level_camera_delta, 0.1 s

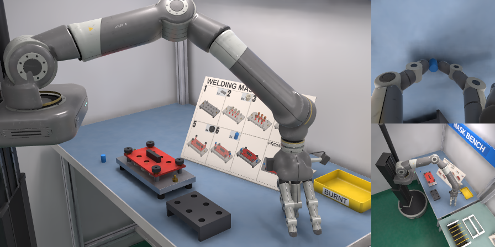R 257 656 1057, 0 100 0, 11 0 -99, 15, tips 0 -20 176, 30 125 157, 0 19 178, -30 124 157. Base. Camera 685, -1 36 93, 100 3 0

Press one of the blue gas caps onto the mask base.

R500500500500500500485t500504499i500499501m500495499r500500500 B500500500
